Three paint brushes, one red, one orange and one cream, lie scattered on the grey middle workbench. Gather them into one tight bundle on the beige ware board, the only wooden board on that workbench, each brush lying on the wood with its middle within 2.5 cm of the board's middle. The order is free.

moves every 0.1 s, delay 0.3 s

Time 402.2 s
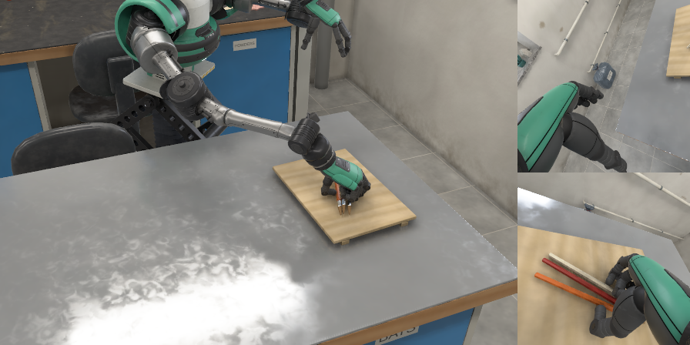C535 R552710530501599514600500491021t516522606i517571607m506544573r490540565l478539559e458663570 L546658634500600500409500541096t515512623i521394624m504394625r487393622l472396602e537657713

Rt500504500i500497500m500500497r500500497l500500498
Rt500504500i500497500m500500497r500500497l500500498
Rt500504500i500496500m500500497l500500498
Rt500496502i499503502m500500506r500500503l500499503
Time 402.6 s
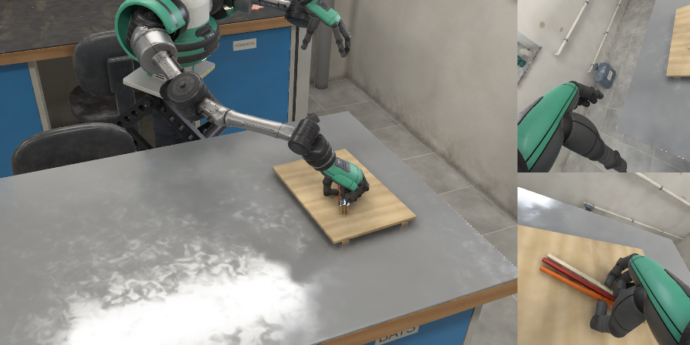C535 R552710530501599514600500490011t517528605i518565606m506544569r490540561l479540555e458663571 L546658634500600500409500541096t515512623i521394624m504394625r487393622l472396602e537657713

Rm500500506
Rt500493502m500500506
Rr500500502l500500502
Ri500501501m500500502r500500502l500500502
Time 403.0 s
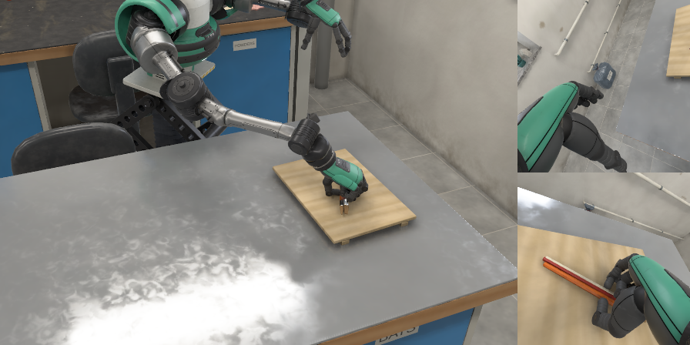C535 R552710530501599514600500490009t517530605i518565607m506543570r490540561l479539555e458663571 L546658634500600500409500541096t515512623i521394624m504394625r487393622l472396602e537657713

Rt500492501i499507500r500500502
Rt498486502i498514500r500500502l500500502
R500499500t497485501i498515499
R499495500t497488500i499509499
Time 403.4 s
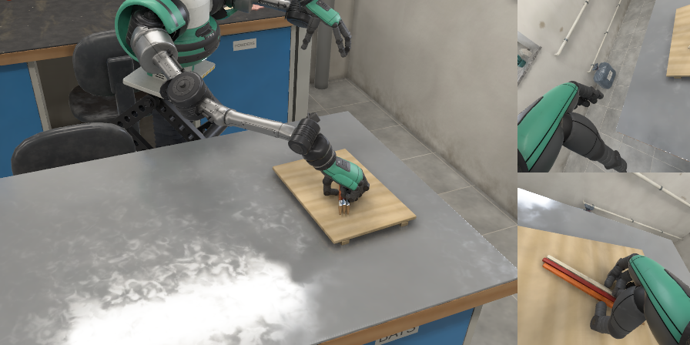C535 R552710530501599514600500491014t517526606i517567608m506543574r490540564l478539558e458663571 L546658634500600500409500541096t515512623i521394624m504394625r487393622l472396602e537657713

R498490500t499492499i500499500
R498483500t500500499
R498477502t501505499
R495471503
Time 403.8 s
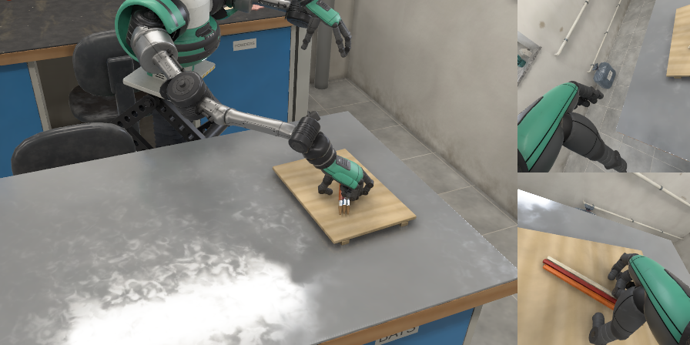C535 R552708530501599514600500490037t514511608i515582607m506543574r490540566l478539560e458662570 L546658634500600500409500541096t515512623i521394624m504394625r487393622l472396602e537657713

R491466506t501504499
R485460510
R479460515
R475466519
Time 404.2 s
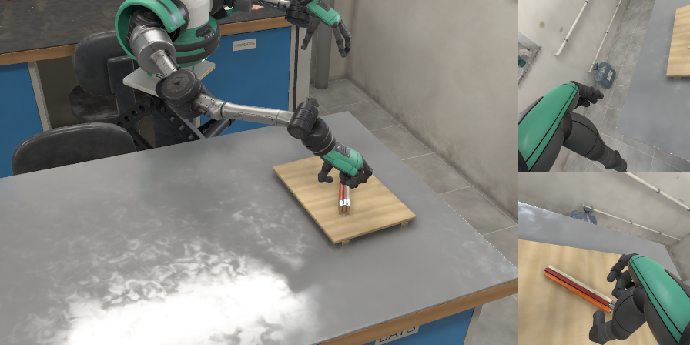C535 R550697531501599514600500490031t515515607i516578608m506543574r490540566l478539560e454659567 L546658634500600500409500541096t515512623i521394624m504394625r487393622l472396602e537657713

R475475520
R481485516
R489490515501498500500e491509500
R491494511501499500500e503526507
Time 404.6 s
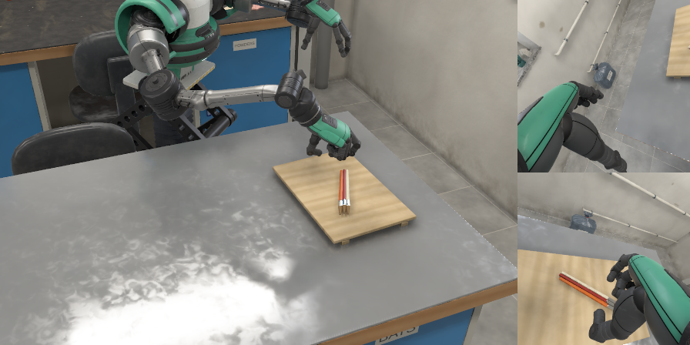C535 R542684537502599513600500490030t516516607i516578608m506543574r490540566l478539560e444658563 L546658634500600500409500541096t515512623i521394624m504394625r487393622l472396602e537657713

R493497505e506525508
R495500500501501501500e504513504
hold
hold
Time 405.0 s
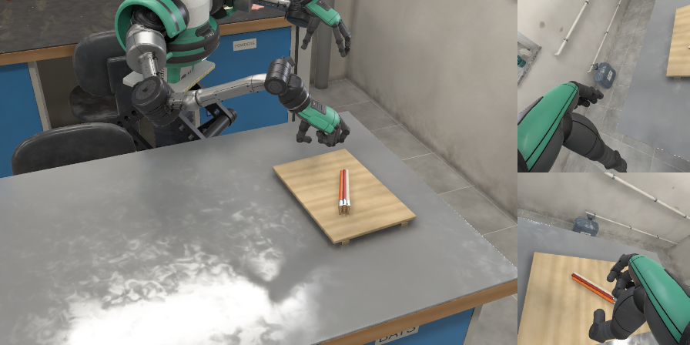C535 R536680542502599514600499491030t516516607i516578608m506543574r490540566l478539560e439665564 L546658634500600500409500541096t515512623i521394624m504394625r487393622l472396602e537657713

hold
hold
hold
hold
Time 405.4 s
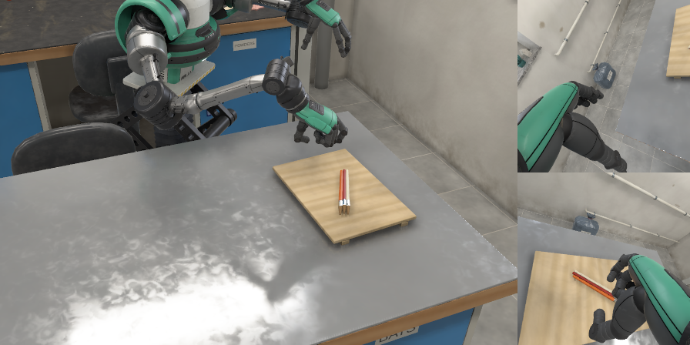C535 R536680542501599515600500491030t516516607i516578608m506543574r490540566l478539560e440665564 L546658634500600500409500541096t515512623i521394624m504394625r487393622l472396602e537657713

hold
hold
hold
hold
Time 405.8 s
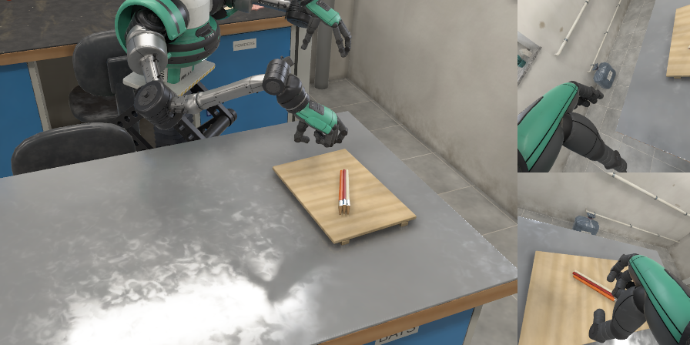C535 R536680542501599515600500491030t516516607i516578608m506543574r490540566l478539560e440665564 L546658634500600500409500541096t515512623i521394624m504394625r487393622l472396602e537657713

hold
hold
hold
hold
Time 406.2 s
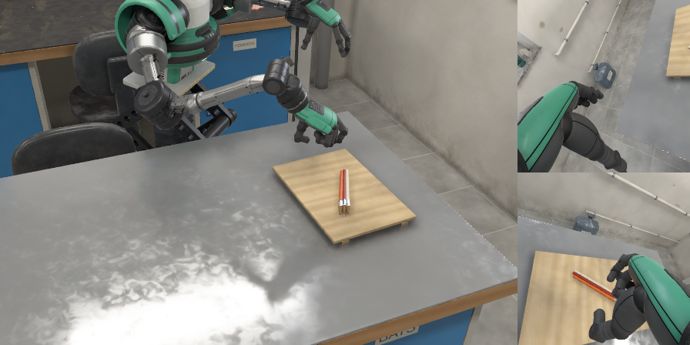C535 R536680542501599515600500491030t516516607i516578608m506543574r490540566l478539560e440665564 L546658634500600500409500541096t515512623i521394624m504394625r487393622l472396602e537657713

done
